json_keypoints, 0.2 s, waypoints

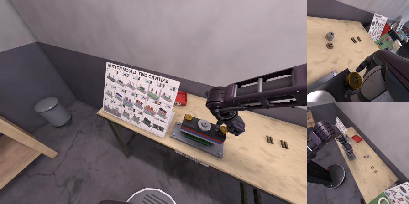R 460 -127 153, 0 0 -100, 37 -93 0, 28, tips 12 11 104, 13 67 106, 5 37 62, -8 34 55, -18 33 50. Base. Camera 124 33 559, 63 30 -72, 43 -90 0
{"arm": {"points": [460.3, -127.1, 272.5, 451.6, -104.3, 152.6, 469.3, -149.2, 152.5], "thumb": [12.3, 11.0, 104.4], "index": [12.8, 67.1, 105.7], "middle": [5.2, 36.7, 62.2], "ring": [-8.0, 34.0, 55.4], "little": [-17.6, 32.9, 49.8]}, "base": [0.0, 0.0, 0.000]}

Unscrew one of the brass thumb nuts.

{"arm": {"points": [460.0, -126.7, 272.0, 451.1, -103.8, 152.1, 468.8, -149.2, 152.0], "thumb": [12.5, 10.7, 104.4], "index": [12.8, 67.3, 105.7], "middle": [5.2, 36.7, 62.3], "ring": [-8.0, 34.0, 55.6], "little": [-17.4, 33.0, 49.8]}, "base": [-0.2, -0.1, 0.000]}
